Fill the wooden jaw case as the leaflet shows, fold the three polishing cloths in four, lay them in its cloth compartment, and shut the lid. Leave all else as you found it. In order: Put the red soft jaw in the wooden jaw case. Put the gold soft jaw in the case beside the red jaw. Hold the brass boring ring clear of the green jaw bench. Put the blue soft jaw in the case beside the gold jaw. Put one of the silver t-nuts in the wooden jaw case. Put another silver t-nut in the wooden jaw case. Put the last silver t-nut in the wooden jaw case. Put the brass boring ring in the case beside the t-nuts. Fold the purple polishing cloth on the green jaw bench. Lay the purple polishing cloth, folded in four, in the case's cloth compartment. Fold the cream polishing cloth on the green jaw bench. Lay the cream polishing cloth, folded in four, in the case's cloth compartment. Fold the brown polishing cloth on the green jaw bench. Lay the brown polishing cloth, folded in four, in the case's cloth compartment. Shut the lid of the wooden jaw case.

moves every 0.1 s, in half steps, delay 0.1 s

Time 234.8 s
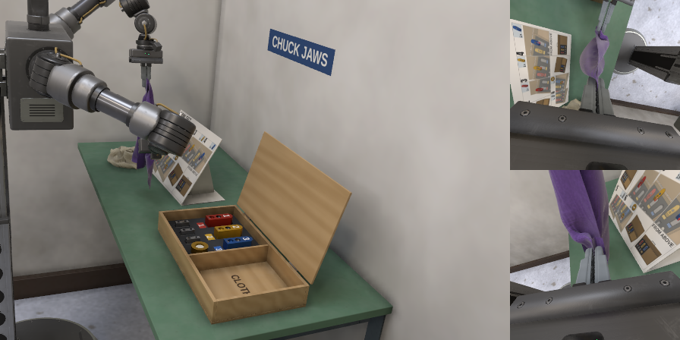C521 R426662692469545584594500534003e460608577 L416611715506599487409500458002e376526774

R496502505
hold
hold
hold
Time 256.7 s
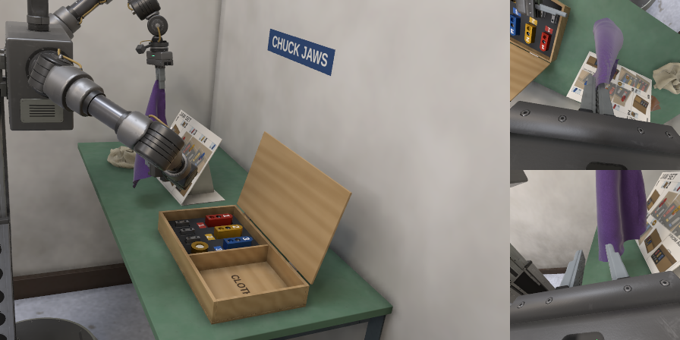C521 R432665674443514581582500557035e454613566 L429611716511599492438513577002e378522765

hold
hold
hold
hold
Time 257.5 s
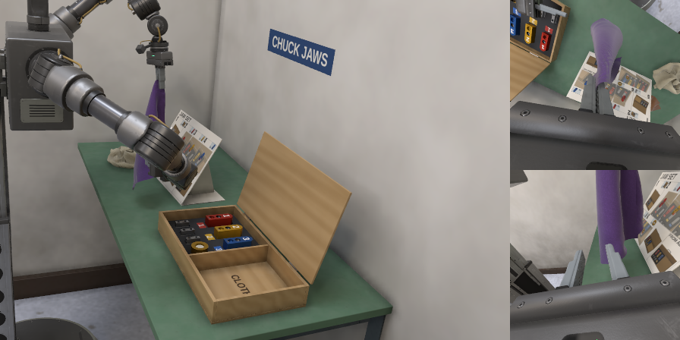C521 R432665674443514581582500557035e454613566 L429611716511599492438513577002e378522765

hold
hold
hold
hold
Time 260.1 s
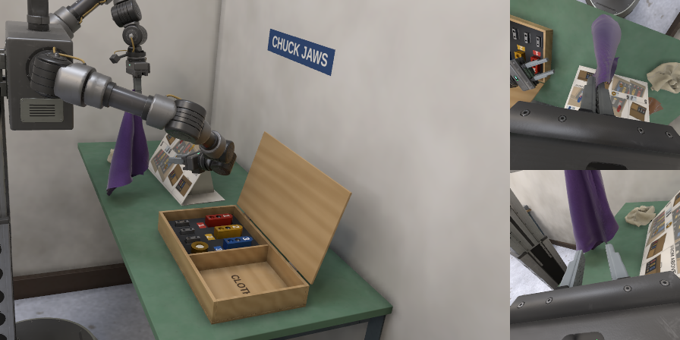C521 R449667690417524551552500585035e465606608 L409622715509599494451509587002e377523768

R512500511500492497500 L496516502
R509500509498494499500 L496512502
R506500505 L496508502
R503500502 L497504500
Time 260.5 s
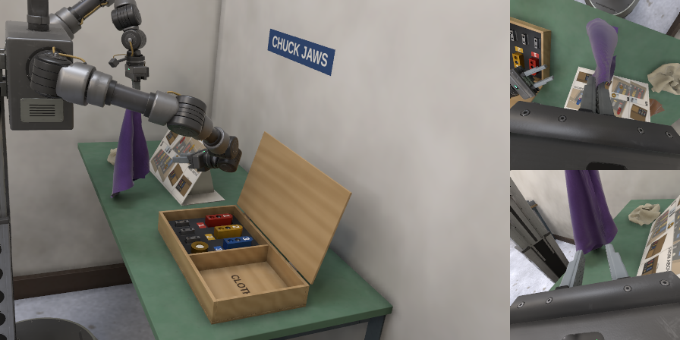C521 R451667692415525545547500588035e465605616 L408626715508599494452509587002e379525769

R502500501500498500500
hold
hold
hold
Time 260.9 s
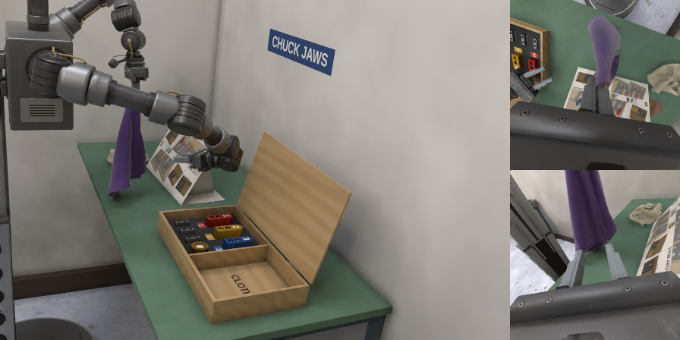C521 R452667693414525544545500589035e464606618 L408626715508599494452509587002e379525769

hold
hold
hold
hold
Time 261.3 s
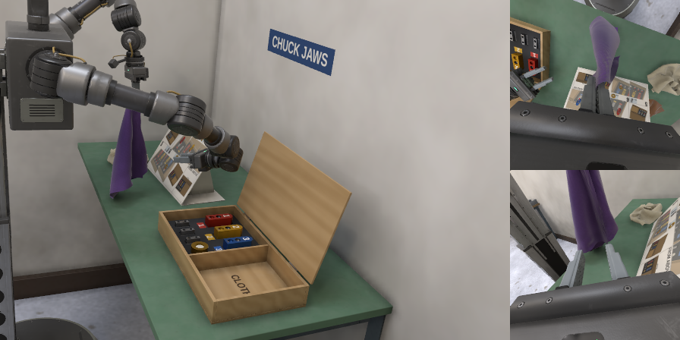C521 R452667693414525544545500589035e464606618 L408626715508599494452509587002e379525769

hold
hold
hold
hold
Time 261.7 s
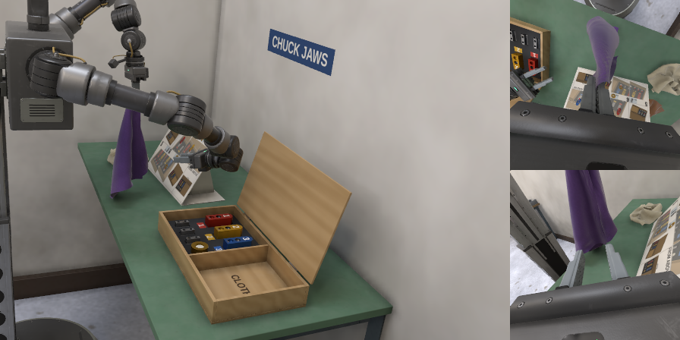C521 R452667693414525544545500589035e464606618 L408626715508599494452509587002e379525769

hold
hold
hold
hold
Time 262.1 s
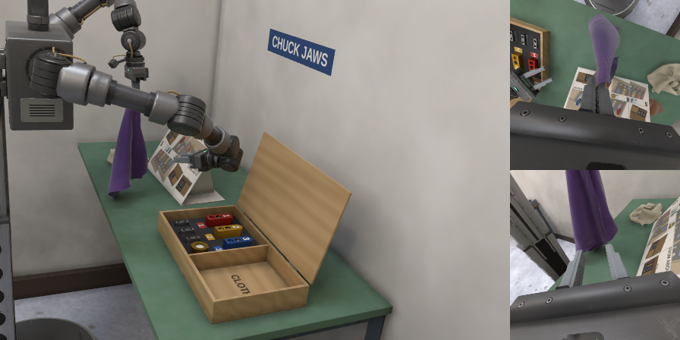C521 R452667692414525544545500589035e464606618 L408626715508599494452509587002e379525769

hold
hold
hold
hold
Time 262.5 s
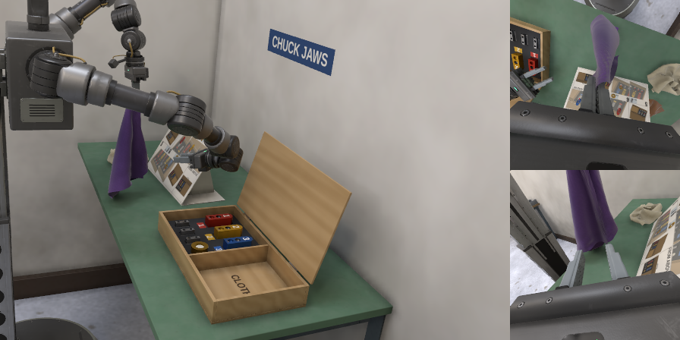C521 R452667692414525544545500589035e464606618 L408626715508599494452509587002e379525769

hold
hold
hold
hold
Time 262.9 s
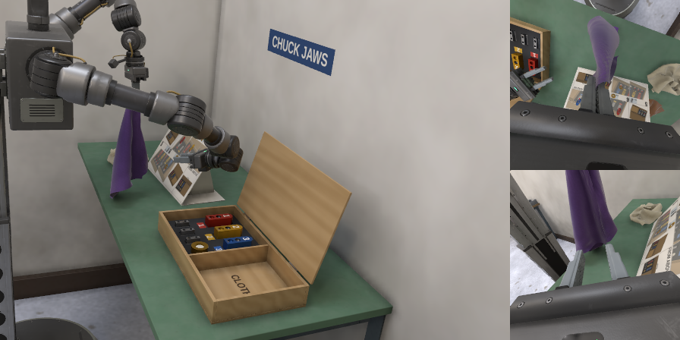C521 R452667692414525544545500589035e464606618 L408626715508599494452509587002e379525769

hold
hold
hold
hold
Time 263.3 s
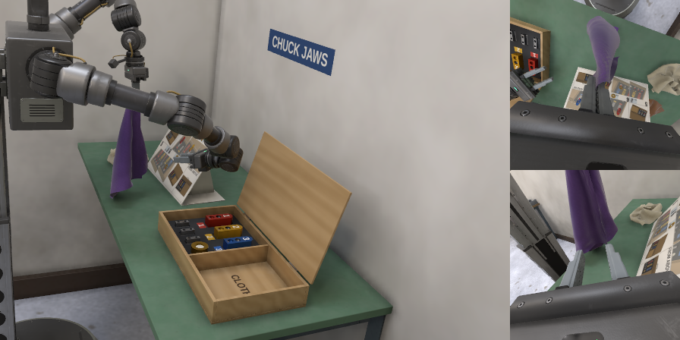C521 R452667692414525544545500589035e464606618 L408626715508599494452509587002e379525769

hold
hold
hold
hold
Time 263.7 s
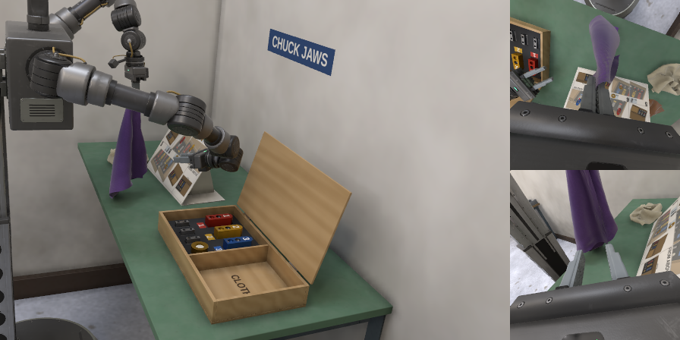C521 R452667692414525544545500589035e464606618 L408626715508599494452509587002e379525769

hold
hold
hold
hold
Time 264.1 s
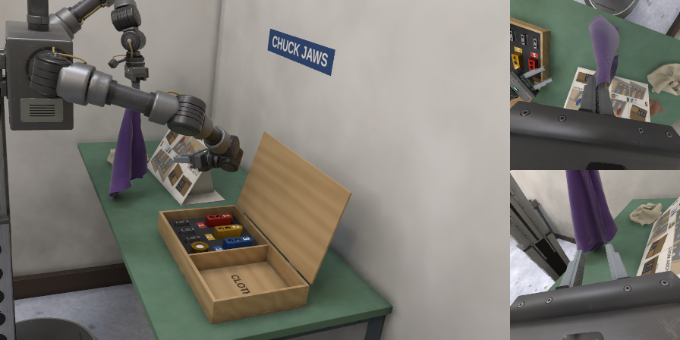C521 R452667692414525544545500589035e464606618 L408626715508599494452509587002e379525769

hold
hold
hold
hold
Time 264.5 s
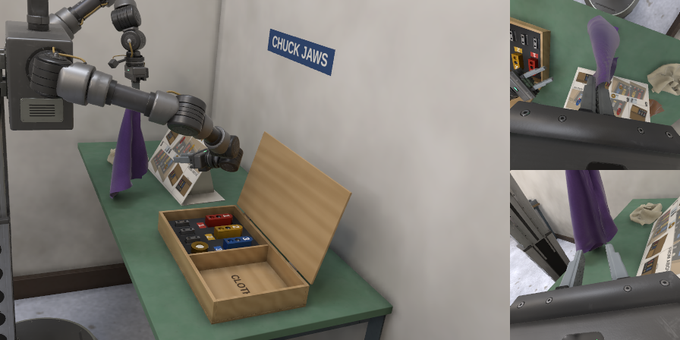C521 R452667692414525544545500589035e464606618 L408626715508599494452509587002e379525769

hold
R497500498500502500500 L500496500
R494502495500506500500 L500494500
R489504492500510500500 L500488500500498500500
R484506488502514501500 L501484498
R479506485502518501500 L501478498500494500500
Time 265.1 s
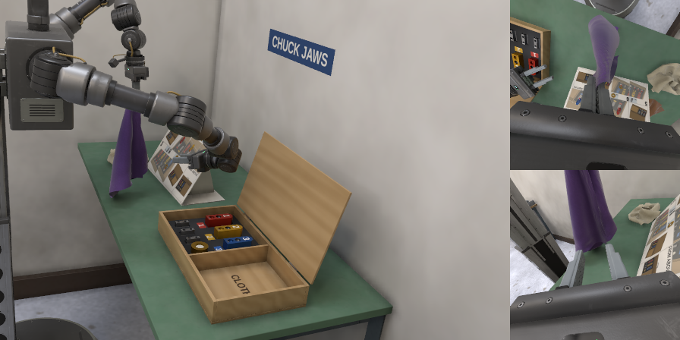C521 R451667692415526546548500588035e465606614 L408625715508599494452509587002e379525769

R476508482503522502500 L503476500500494500500
R472508480503526502500 L502474501500490500500
R469512475503530502500 L502474501500486500500e481478492
R464512471503534502500 L502474501500482500500e483478490
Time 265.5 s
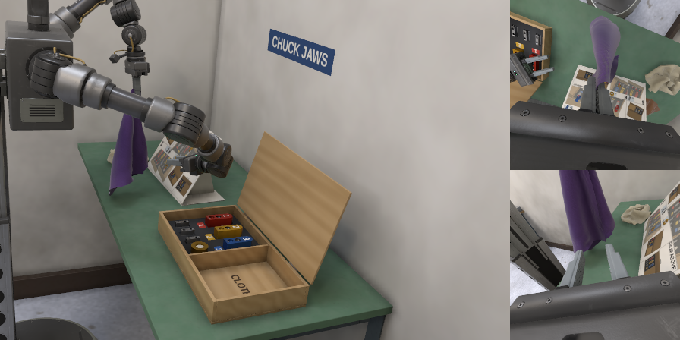C521 R446669688423523560561500579035e464609597 L409620715509599494447510584002e375522769

R462514467505536504500 L504474501500480500500e484482491
R462514467505536504500 L504476501500476500500
R467512471505534504500 L504482501500472500500
R472510474503530502500 L503488502500470500500
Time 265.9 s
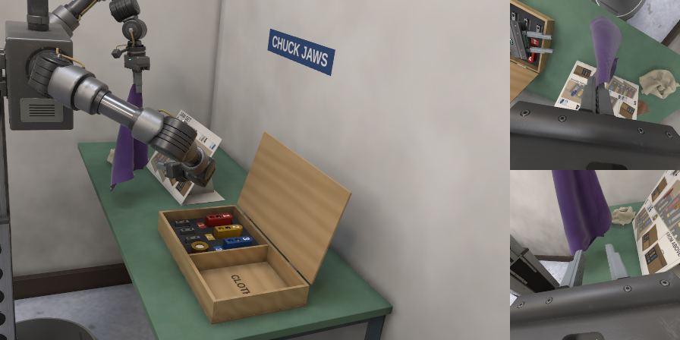C521 R440671683436521574576499565035e459614582 L409616715509599495438510578002e373519768

R475508477502526504500 L503492502500468500500
R478508482502522504500 L503494502500466500500
R482506484503518502500 L503496502500464500500
R485506489502512501500 L503498502500462500500
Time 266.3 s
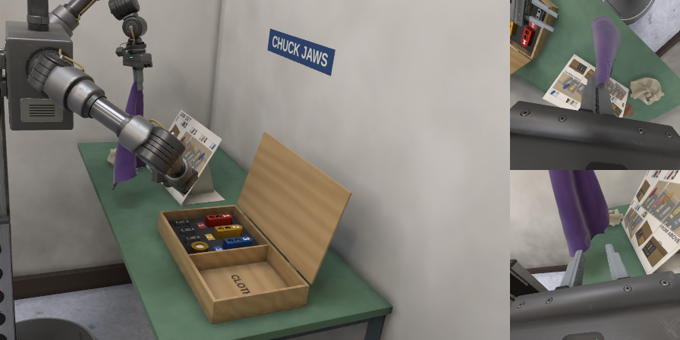C521 R435673679450519585586500551035e453618569 L410614716510599498423509563002e373518766

R491502491500508500500 L503498502500462500500
R495502496500504500500 L503498502500462500500
L503498502500464500500
L503498502500464500500e499492487
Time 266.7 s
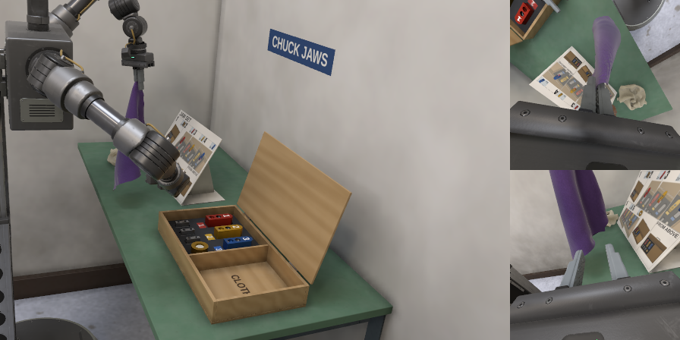C521 R433674677456518588589500545035e451620566 L411614716510599501409509540002e374518764

L502498501500464500500
L502496501500464500500
L502496501500464500500
L503498502500462500500
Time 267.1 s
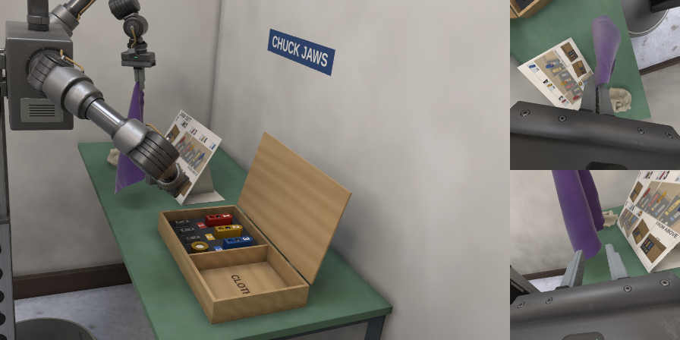C521 R433674677456518588589499545035e451620566 L411614716510599503403509521002e374517763

L503498502498462499500
L503498502498462499500
L502498501500464500500
L502498501500464500500
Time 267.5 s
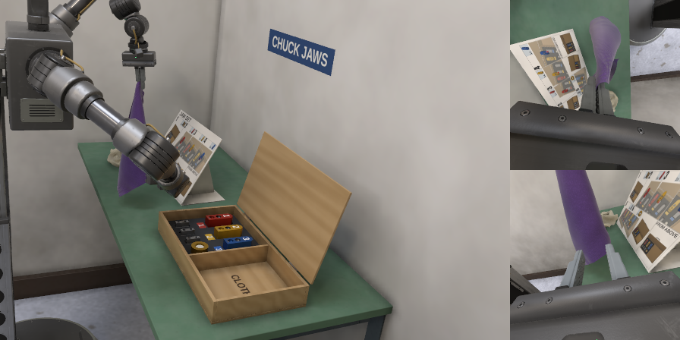C521 R433674677456518588589500545035e451620566 L412613717509599505401510497002e374517762

L502498501500464500500
L502496501500464500500
L502498501500464500500e501494488
L502498501500464500500
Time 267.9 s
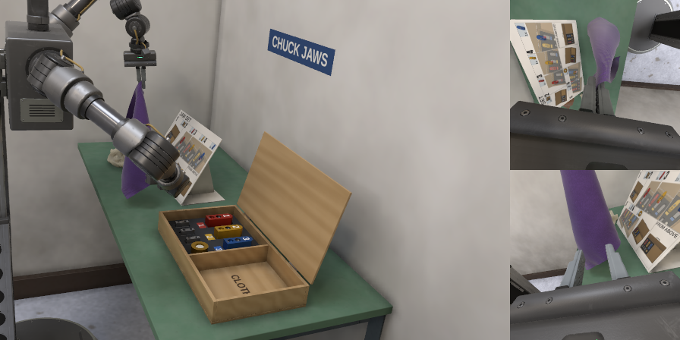C521 R433674677456518588589499545035e451620566 L412613717508599507404509474002e375517760

L502498501500462500500
L502500501500462500500
L502500501500464500500
L503500502500464500500
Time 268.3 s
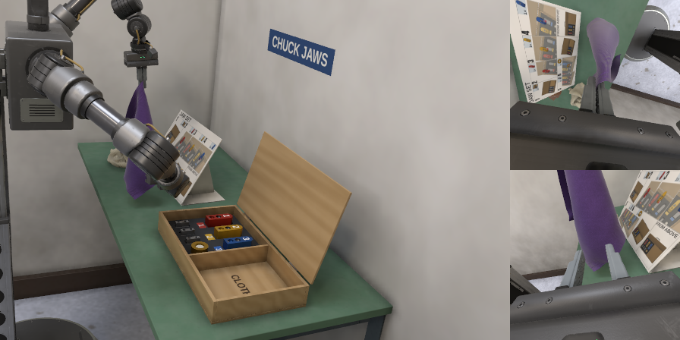C521 R433674677456518588589499545035e451620566 L412612717506599509413509451002e376516759

L503500502500464500500
L502500501500464500500
L500502500500464500500
L502500501498464499500
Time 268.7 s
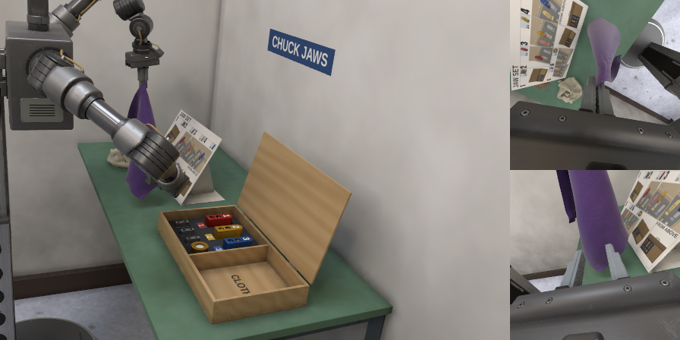C521 R433674677456518588589499545035e451620566 L413613717503599510427509433002e377517758

L502502501498464499500
L502500501500464500500e502500497
L500502503500462500500
L502500501500462500500
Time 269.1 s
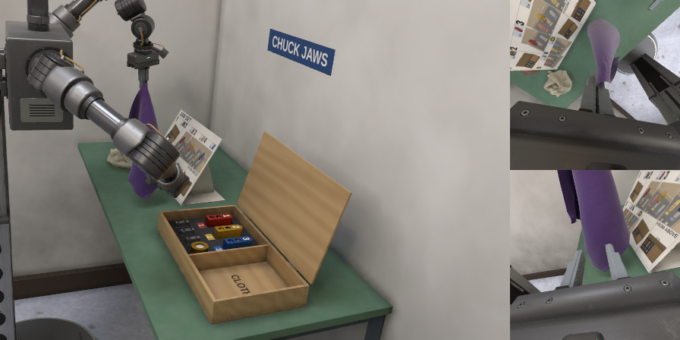C521 R433674677456518588589499545035e451620566 L413613717501599510444509417002e378518758

L502502501500462500500
L502500501500464500500
L502500501500464500500
L502500501500464500500
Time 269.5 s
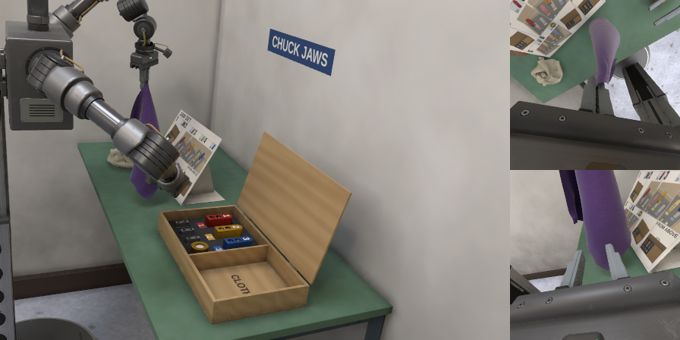C521 R433674677456518588589499545035e451620566 L414613718499599511466510406002e379519757

L502502501500464500500
L502502501500464500500
L502502501500464500500
L502500501500464500500e502502501
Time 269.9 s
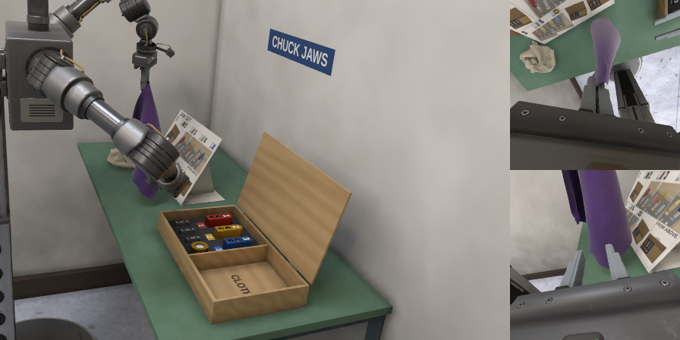C521 R433674677456518588589499545035e451620566 L414613718496599510488510401002e381520758

L502502501498464499500
L500502500500466497500
L500506500500468500500
L500508500500474500500
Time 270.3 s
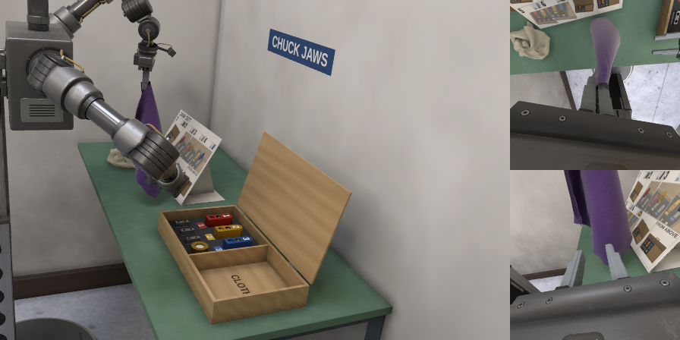C521 R433674677456518588589499545035e451620566 L415614718494599509512509401002e381521759

L503512500500476500500
L503514500500480500500
L502518501500484500500
L500520500500488500500
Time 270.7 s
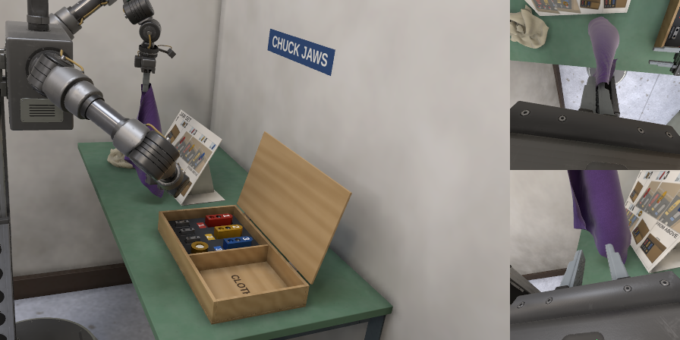C521 R433674677456518588589499545035e451620566 L415616718493599508527510404002e383523759

L500524500500492500500
L498524499500494500500
L500524500
L500520500
